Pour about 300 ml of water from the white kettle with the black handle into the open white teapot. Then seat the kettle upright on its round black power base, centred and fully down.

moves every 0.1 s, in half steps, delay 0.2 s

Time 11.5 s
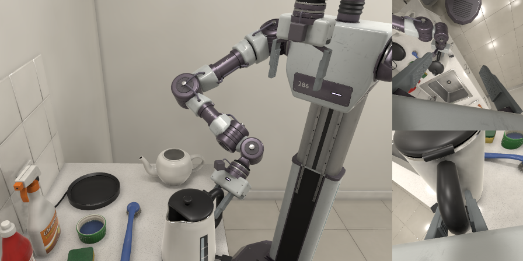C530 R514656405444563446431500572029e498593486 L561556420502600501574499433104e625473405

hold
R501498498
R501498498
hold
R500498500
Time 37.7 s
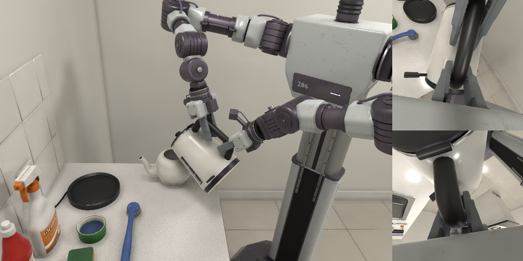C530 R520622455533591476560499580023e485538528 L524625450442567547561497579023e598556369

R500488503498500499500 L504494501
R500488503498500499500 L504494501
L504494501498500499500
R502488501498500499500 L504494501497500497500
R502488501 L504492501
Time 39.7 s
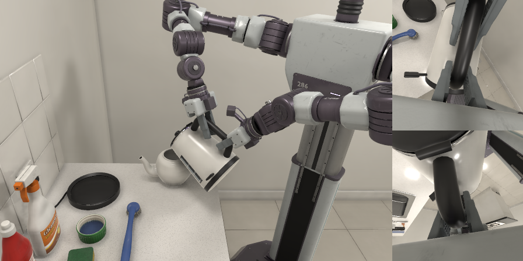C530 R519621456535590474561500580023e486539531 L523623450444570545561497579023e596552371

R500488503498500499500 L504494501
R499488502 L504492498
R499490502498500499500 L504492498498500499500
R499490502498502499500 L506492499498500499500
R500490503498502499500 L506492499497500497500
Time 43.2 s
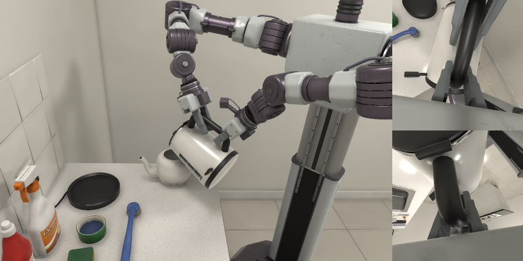C530 R517618457542585468561500580023e488541538 L521620451450576541561497579023e590543376

L504492501
R500492503498500499500 L504492501e494486508
R500492503498500499500 L504492501498498499500
R500490503 L504492501498500499500
hold
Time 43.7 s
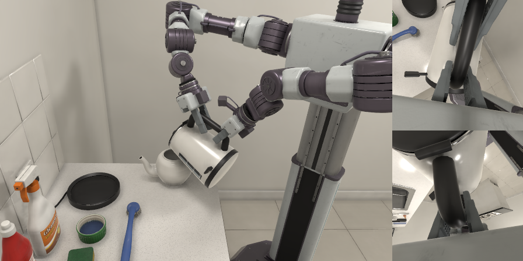C530 R516617457544584467561500580023e488541540 L520619452452578540561497579023e588541378

hold
hold
hold
hold
hold
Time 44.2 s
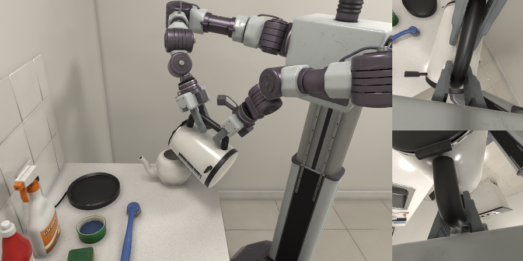C530 R516617457544583466561500580023e488541540 L520619452452579539561497579023e588539378

hold
hold
hold
hold
hold
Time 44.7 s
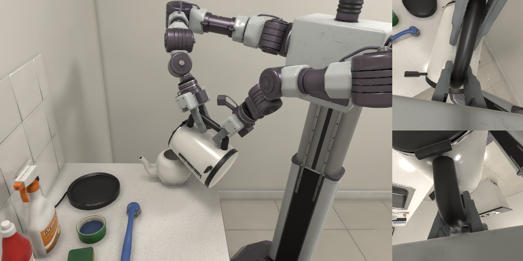C530 R516617457544583466561500580023e488541540 L520619452452579539561498579023e588539378

R502492501498500499500 L507492501498500499500
L506492502
R500490503 L506490502497500497500
R502492504498502499500 L505492504
R502490501 L506490502
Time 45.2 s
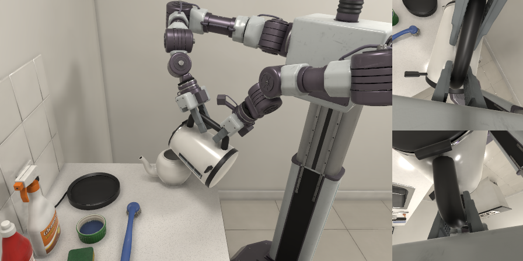C530 R516616457545582466560500580023e488541541 L520618452453579538560497580023e587538379

R502492501500502497500 L506492502498500499500
R502490501 L504490501498500499500
R502492501498502499500 L504490501498500499500
R500490503498502499500 L504490501498500499500
L504490501498500499500
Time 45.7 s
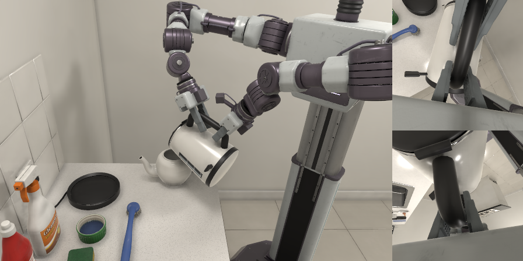C530 R516616458547581465560500580023e489542542 L520618452454581538560497580023e586537380

R500492503498500499500 L504490501498500499500
R500492503498500499500 L504492501498500499500
R500492503 L504490501498500499500
R500492503498500499500 L504490501498500499500
R500490503 L506490499498500499500
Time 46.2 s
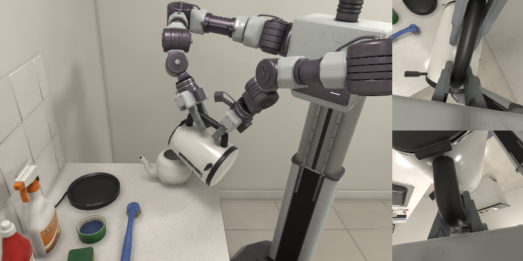C530 R515615458548580464561500580023e489542543 L519617452456582537561497580023e585535382

R500490503498502499500 L507490501498500499500
R500490503498502499500 L507490501498500499500
R500492503 L506490499497500497500
R499492504498502499500
R499492504 L504492501498500499500
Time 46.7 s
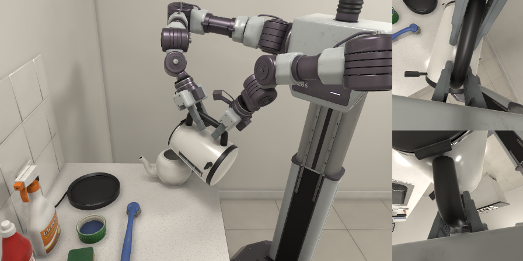C530 R515614458549579463560500580023e489543544 L519616453457583535560497580023e584534383

L507492501
R502492501500500500500
hold
R502494501
hold
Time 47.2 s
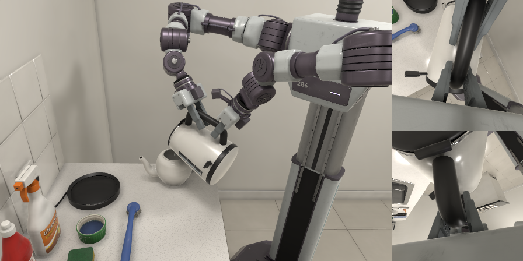C530 R514614458550578462560500580023e490543545 L519615453458584535560498580023e584532384

hold
hold
hold
hold
hold
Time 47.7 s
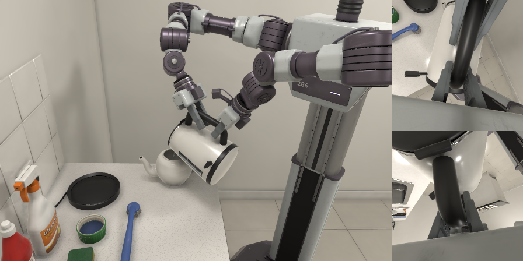C530 R514614458550578462560500580023e490543545 L519615453458584534560498580023e584532384

hold
hold
hold
hold
hold
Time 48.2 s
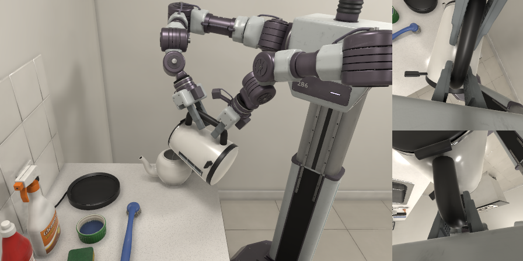C530 R514614458550578462560500580023e490543545 L519615453458584534560498580023e584532384

hold
hold
hold
hold
hold
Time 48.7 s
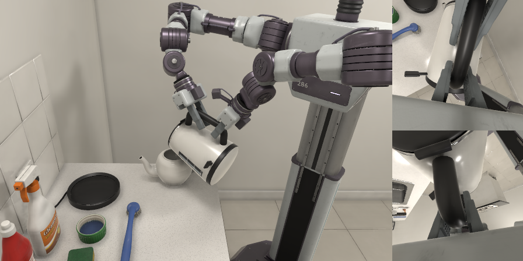C530 R514614458550578462560500580023e490543545 L519615453458584534560498580023e584532384

hold
hold
hold
hold
hold
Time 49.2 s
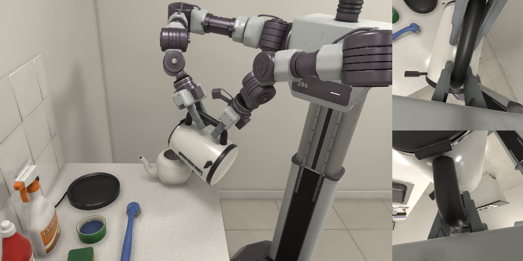C530 R514614458550578462560500580023e490543545 L519615453458584534560498580023e584532384

hold
hold
hold
hold
hold
